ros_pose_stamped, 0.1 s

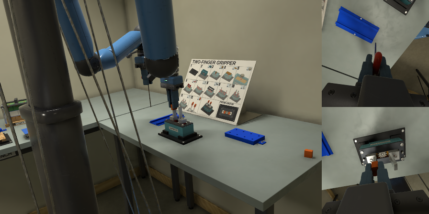R 405 41 935, 0 0 -100, -20 -98 0, 13. L 451 232 1013, 0 0 -100, -99 -13 0, 16. Base. Camera -410 -699 1238, 68 68 -27, 68 -72 -10
right_pose: {position: {x: 0.4050, y: 0.0408, z: 0.9353}, orientation: {x: 0.995, y: -0.100, z: 0.002, w: 0.001}}
right_gripper: {position: 0.0130}
left_pose: {position: {x: 0.4510, y: 0.2320, z: 1.0128}, orientation: {x: 0.751, y: -0.660, z: 0.002, w: 0.001}}
left_gripper: {position: 0.0156}
base: {forward: 0.0000, left: 0.0000, turn_left: 0.000}

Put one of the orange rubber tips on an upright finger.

right_pose: {position: {x: 0.4051, y: 0.0409, z: 0.9300}, orientation: {x: 0.995, y: -0.100, z: 0.001, w: 0.001}}
right_gripper: {position: 0.0000}
left_pose: {position: {x: 0.4516, y: 0.2321, z: 1.0126}, orientation: {x: 0.751, y: -0.661, z: 0.003, w: 0.002}}
left_gripper: {position: 0.0087}
base: {forward: 0.0000, left: 0.0000, turn_left: 0.001}
